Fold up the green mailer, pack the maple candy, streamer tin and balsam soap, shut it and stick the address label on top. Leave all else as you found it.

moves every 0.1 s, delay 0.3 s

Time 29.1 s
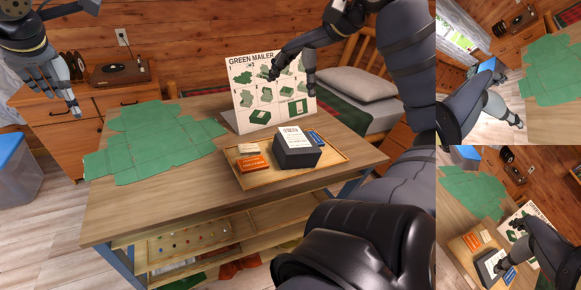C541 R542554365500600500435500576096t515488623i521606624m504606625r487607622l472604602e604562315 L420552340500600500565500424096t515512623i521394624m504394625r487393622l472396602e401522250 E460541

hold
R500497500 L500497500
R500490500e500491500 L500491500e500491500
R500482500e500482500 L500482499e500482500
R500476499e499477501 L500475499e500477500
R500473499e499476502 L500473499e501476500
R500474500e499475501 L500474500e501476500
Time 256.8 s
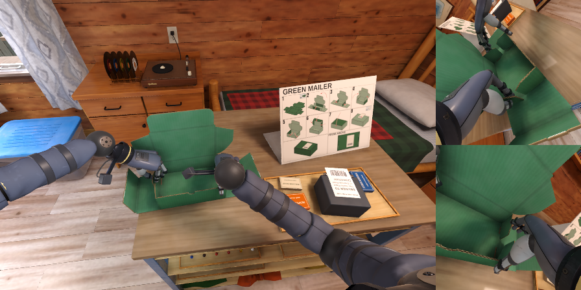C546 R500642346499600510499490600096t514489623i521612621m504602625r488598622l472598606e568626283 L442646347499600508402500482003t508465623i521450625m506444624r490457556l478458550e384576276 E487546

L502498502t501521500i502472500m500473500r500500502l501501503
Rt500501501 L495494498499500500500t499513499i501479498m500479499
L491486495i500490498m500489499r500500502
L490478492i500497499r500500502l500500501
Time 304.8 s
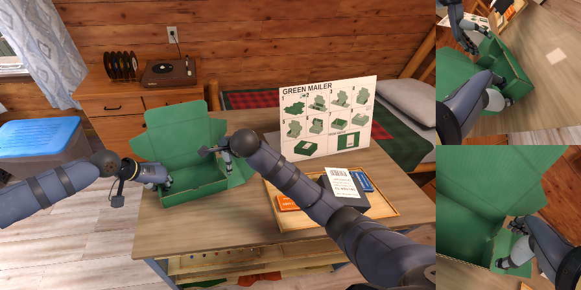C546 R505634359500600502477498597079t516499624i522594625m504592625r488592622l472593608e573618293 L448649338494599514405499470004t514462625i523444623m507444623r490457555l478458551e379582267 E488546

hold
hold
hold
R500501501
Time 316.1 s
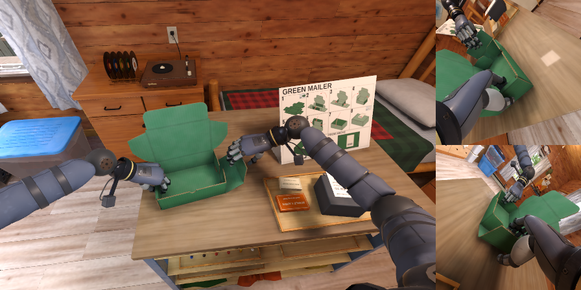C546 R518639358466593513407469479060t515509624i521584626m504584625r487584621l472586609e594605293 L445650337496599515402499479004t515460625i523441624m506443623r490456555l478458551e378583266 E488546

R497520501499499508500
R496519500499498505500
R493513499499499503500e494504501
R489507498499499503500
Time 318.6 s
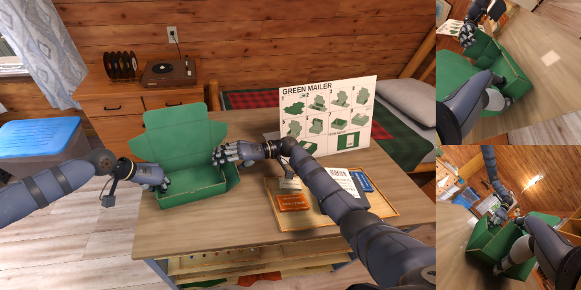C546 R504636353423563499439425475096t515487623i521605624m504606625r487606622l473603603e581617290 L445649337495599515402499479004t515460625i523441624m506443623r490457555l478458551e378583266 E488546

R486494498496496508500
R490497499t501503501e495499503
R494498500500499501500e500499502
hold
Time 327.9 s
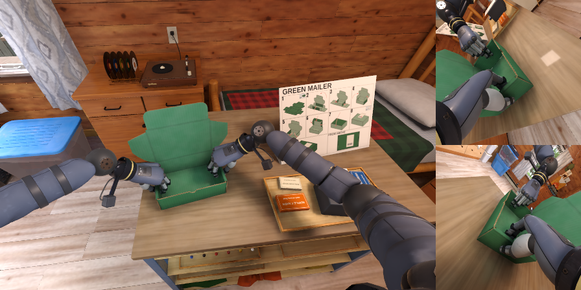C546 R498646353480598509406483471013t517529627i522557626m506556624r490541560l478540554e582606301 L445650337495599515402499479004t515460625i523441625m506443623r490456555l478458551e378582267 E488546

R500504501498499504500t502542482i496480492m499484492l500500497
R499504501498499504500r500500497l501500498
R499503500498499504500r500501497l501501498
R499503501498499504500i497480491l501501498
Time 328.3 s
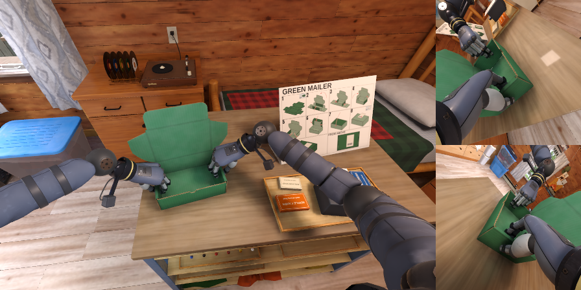C546 R498646353477597508406480471012t517531627i525559626m506558625r490541562l479540556e582606301 L445650337495599515402498479004t515460625i523441625m506443623r490456555l478458551e378582266 E487546

R499503502499499504500
Rm502483491r500501497l500500498
hold
R499503501499500501500
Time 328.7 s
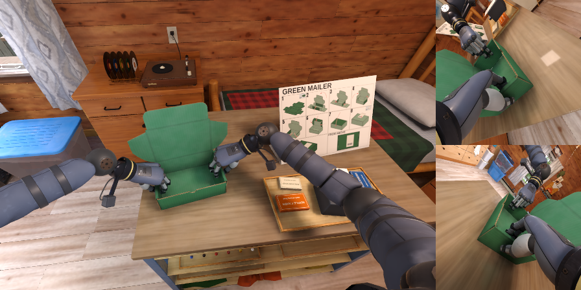C546 R499646353472596506408475471012t516531626i523559626m503558625r490542559l479541553e583607300 L445650337495599515402499479004t515460625i523441625m506443623r490456555l478458551e378582267 E488546

Rr500501499l500501499
R498503501499500500500t502531489i497484494m502486493
R497504501500500497500t500511497i499495498m501495498l500500501
R497505501501501494500t500499500i500501500m500501500r500499500l500499501
R496506501502501492500t500498500i500502500m499502500
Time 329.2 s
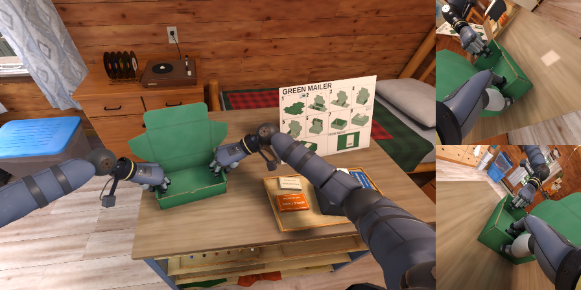C546 R499646353471595506408474470012t516531626i524559626m503558625r490543556l479541552e583608300 L445650337495599515402499479004t515460625i523441625m506443623r490456555l478458551e378582267 E488546

R496506501502501491500t500498500i500503500m499503500
R496505501502501491500t500497500i500504500m499504500
R497504501502501491500t500493498i500509499m500511500r500499504l501499502
R498504501502501491500t499495497m502512500l501498503
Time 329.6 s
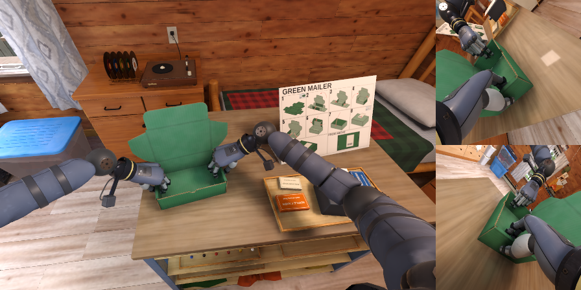C546 R498647353479597509406482471017t516528627i524561626m503560625r490542557l478541552e582606301 L445650337495599515402499479004t515460625i523441625m506443623r490456555l478458551e378582267 E488546

R498504501502502492500t499499498i500505499m504509500r500499507l501499505
R498502502501501495500t499502499i500502499m503500500
Rt500503500i500500499m502495500r500500504l500500502
Rt500502500i500498499l500500502
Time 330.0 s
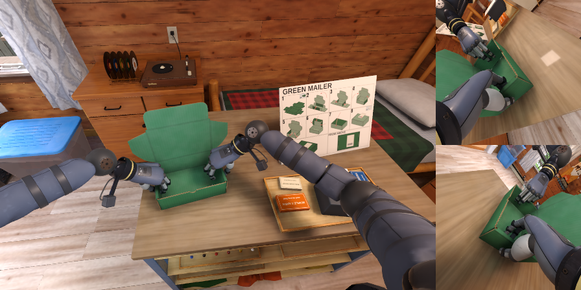C546 R498648352492599512404496472033t516523625i524570626m503571625r490541560l479539554e581605303 L445649337495599515402499479004t515460625i523441625m506443623r490456555l478458551e378582266 E488546

R499502501500500500500i500497500m500496500r500500502
Ri500497500m500496500l500500502
R500501501i500497500
Rt500502500i499500500m500497499
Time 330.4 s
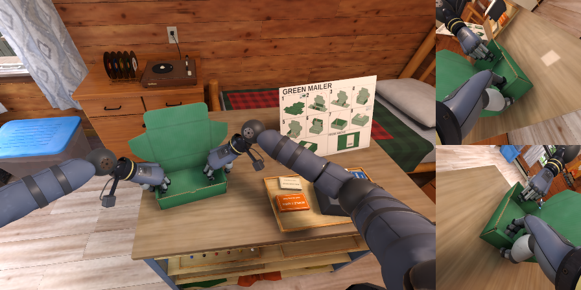C546 R498649353496599513404500473031t515525624i524572625m506571626r490541565l479539558e580604304 L445650337495599515402499479004t515460625i523441625m506443623r490456555l478458551e378582266 E488546

R501501502499500503500t500507499i500499500m500496498r500500498l501500499
R501500502498499507500i500498500m500495498l501501498
R502500502497499508500t500507499i500497500r500500497
R501499502497499509500t501507498i500497499m500495498l500501498
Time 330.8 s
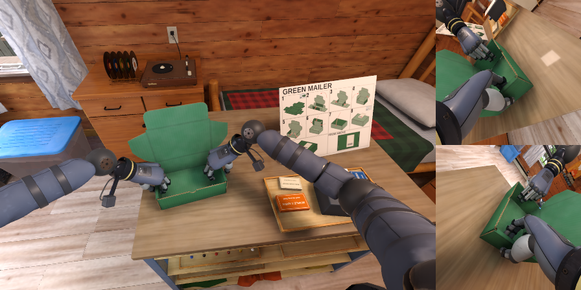C546 R498649352496599513404500473029t515525624i524570625m506569626r490541566l478539560e580604304 L445650337495599515402499479004t515460625i523441625m506443623r490456555l478458551e378582266 E488546

R501499502497499509500t501509498i500496499m500494498r500500498l500500498
R501499502498498509500t501510498
R501499501498498509500t501510498i499497500m500494499r500501498l500500499
R501500501497499510500t501511497i499496500l500500499
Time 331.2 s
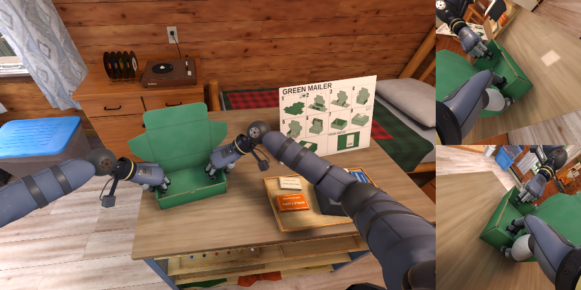C546 R498648352485598510405488472024t515529624i524568625m506567625r490541563l479540557e581606302 L445650337495599515402499479004t515460625i523441625m506443623r490456555l478458551e378582266 E488546

R500500502497499510500t501512496i499495499m500493498
R500500502497499510500t501514496i500495499m500492498r499500499l500500499
R500499502497498510500t502514496i500495499
R500500501497498510500t502515496i500495499m499492497r500500499l500501499
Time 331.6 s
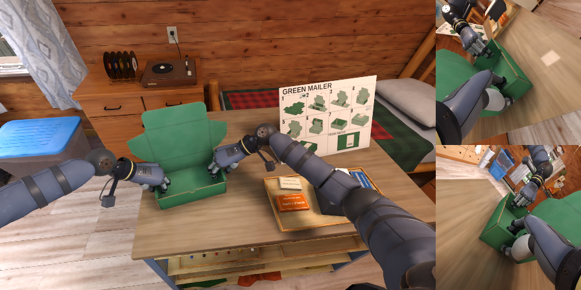C546 R499647353472596506408475471019t515531624i523565625m506564625r490541561l479540556e582608299 L445650337496599515402499479004t515460625i523441624m506443623r490457555l478458551e378582266 E488546

R500500501497498510500t502516495i499494498m499491496
R500500501497499510500t502517495i499493498m499490496r500501499e497504498
R500499501497499510500t502518494i499492497m499489495l501500499
R500499501497498510500
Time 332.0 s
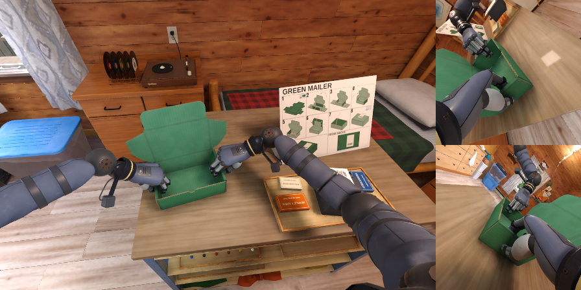C546 R499647353460591502412462470016t515532623i523564625m507564626r490541560l478540555e582610298 L445650337496599515402499479004t515460625i523441624m506443623r490457555l478458551e378582266 E488546

R500500502497499508500t503519493i499490497m500487494r500500499
Rt503520493l500500499
R498500501t503521492i498489496m500486493r500500498
hold
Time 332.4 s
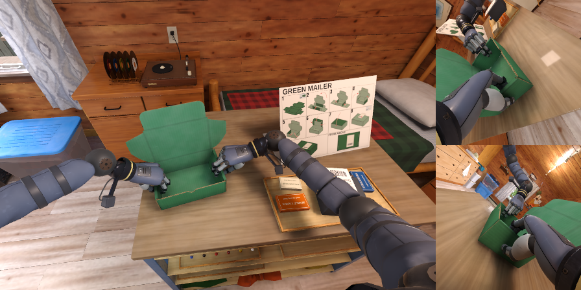C546 R499646353446584498420448470016t515533623i524565625m506564626r490542559l479541554e580612296 L445650337496599515402499479003t515460625i523441624m506443623r490457555l478458551e378582266 E488546

R498500500500499500500t502519493m499487493
R497501500501500495500t501508498i500496499m499494498r500500501
R496502500503501489500t500499500i501501500m500501500
R495502500504502486500t500498500i501502500m500502500
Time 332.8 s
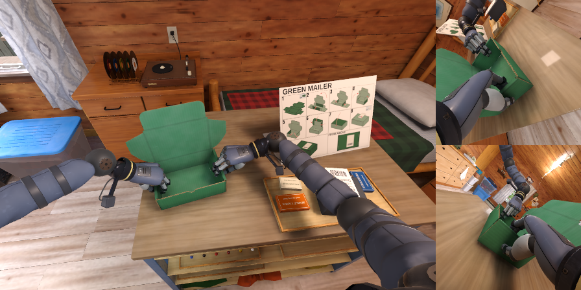C546 R499646353444583497422445471016t515534623i523565625m507564626r490542558l478541553e580612296 L445650337496599515402499479003t515460625i523441624m506443623r490457555l478458551e378582266 E488546

R495503500504503484500
R496504501504503484500
R496504501504502484500t500503499
R496504501504502483500t500504499
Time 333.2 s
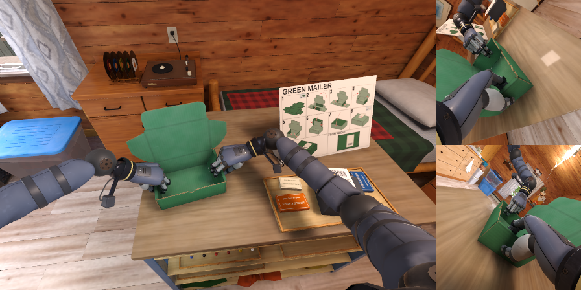C546 R499646353455589501415457470022t515529624i524567625m507566627r490542559l478541553e581610297 L445650337496599515402499479004t515460625i523441624m506443623r490457555l478458551e378582266 E488546

R496504501504502483500i499500500
R496505501505502484500t500504499
R495505501505502484500t500504499e495490512
R496504501503502489500t500505499
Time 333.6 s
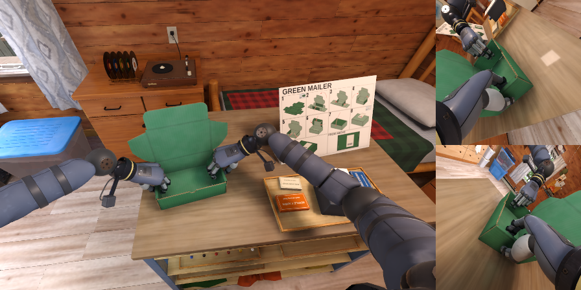C546 R498648353478597508406481471023t515529624i524568625m507567626r490542559l478541553e582607301 L445650337495599515402498479004t515460625i523441624m506443623r490456556l478458551e378582266 E488546

Rt500499501i500501501m500497499r500499505l500499505
Rt500502500i500499500m499495498r500498507l501498506
Rt501506499i500497499m499494498r500499503l501499502
Rt501504499i500498499m499497499r500501498l500501498
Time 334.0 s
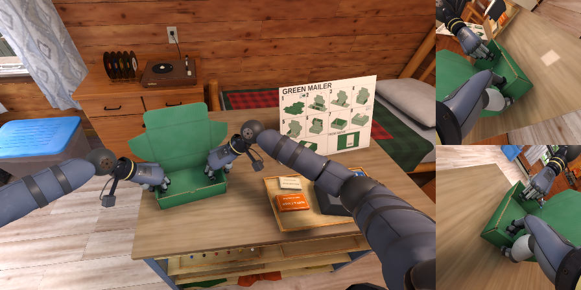C546 R498649353499599514404503473023t515529623i523568625m507567626r490542559l478541553e580603305 L445649337495599515402498479004t515460625i523441624m506443623r490456556l478458551e378582267 E487546

Rt500504499r500500497l500500498
R500502502t500503499r500501498l500501498
Rt500502500l500500499
Rt500503499
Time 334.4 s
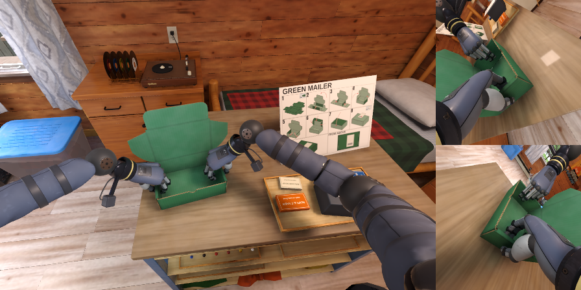C546 R498649353499599515404503474022t515528624i523566625m506565625r490541563l479539556e580603305 L445649337495599515402498479004t515460625i523441624m506443623r490456556l478458551e378582267 E488546

R499502502
hold
R499502502t500504499
Rt501510498i500497500m500495499
